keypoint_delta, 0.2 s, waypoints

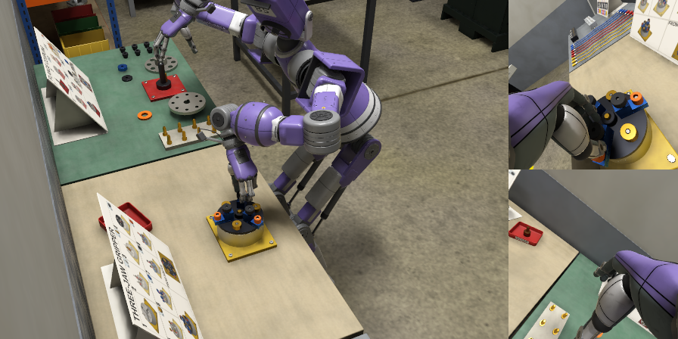R -266 878 1647, 0 100 0, -90 0 -43, 96, tips 15 -12 123, 21 106 124, 4 106 125, -13 107 122. L -63 1091 1214, -1 100 -1, -48 0 88, 31, tips 15 -24 124, 24 -70 125, 7 -70 125, -10 -40 66. Base. Camera 1211, -1 64 77, 100 2 0

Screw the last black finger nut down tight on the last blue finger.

R500500500 L500500501506500491496500508t500495500i500506500m500505500r500500500 B500500500
